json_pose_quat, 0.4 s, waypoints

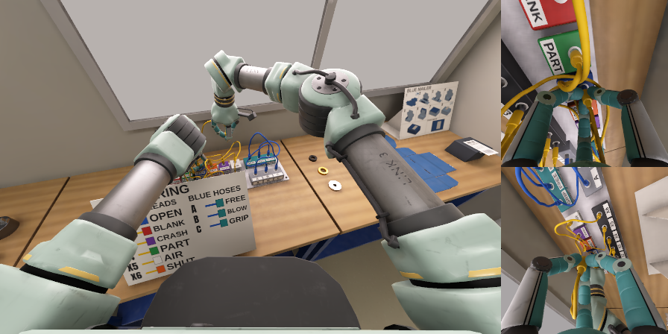R 630 92 272, 20 8 -98, -74 67 -10, 7, tips 0 -13 144, 8 5 143, -10 6 143. L 674 254 61, 19 -7 -98, 81 57 12, 7, tips 0 13 144, 8 -5 142, -9 -6 142. Base. Head 0 46. Camera 105 0 644, 69 0 -72, 0 -100 0
{"right": {"position": [0.630, 0.092, 0.272], "rotation": [0.111, -0.409, 0.906, -0.005], "gripper": 0.007, "thumb": [0.000, -0.013, 0.144], "index": [0.008, 0.005, 0.143], "middle": [-0.010, 0.006, 0.143]}, "left": {"position": [0.674, 0.254, 0.061], "rotation": [0.102, 0.463, 0.880, 0.013], "gripper": 0.007, "thumb": [0.000, 0.013, 0.144], "index": [0.008, -0.005, 0.142], "middle": [-0.009, -0.006, 0.142]}, "base": [0.000, 0.000, 0.000], "head": [0.001, 0.800]}

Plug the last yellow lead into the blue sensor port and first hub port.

{"right": {"position": [0.632, 0.093, 0.271], "rotation": [0.110, -0.409, 0.906, -0.005], "gripper": 0.022, "thumb": [0.000, 0.012, 0.128], "index": [-0.021, -0.011, 0.118], "middle": [0.019, -0.012, 0.118]}, "left": {"position": [0.675, 0.253, 0.063], "rotation": [0.101, 0.463, 0.881, 0.010], "gripper": 0.022, "thumb": [0.000, -0.011, 0.127], "index": [-0.020, 0.011, 0.117], "middle": [0.019, 0.012, 0.117]}}
